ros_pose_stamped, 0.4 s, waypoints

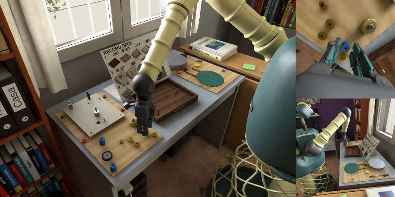R 624 152 54, 0 1 -100, 1 -100 -1, 36. Base. Camera 383 780 734, 26 -75 -61, -95 -33 -1
pose: {position: {x: 0.6240, y: 0.1518, z: 0.0538}, orientation: {x: -1.000, y: -0.005, z: 0.001, w: 0.003}}
gripper: {position: 0.0362}
base: {forward: 0.0000, left: 0.0000, turn_left: 0.000}

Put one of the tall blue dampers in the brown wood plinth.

pose: {position: {x: 0.6236, y: 0.1526, z: 0.0486}, orientation: {x: -1.000, y: -0.004, z: 0.000, w: 0.003}}
gripper: {position: 0.0002}
base: {forward: 0.0002, left: 0.0000, turn_left: 0.000}
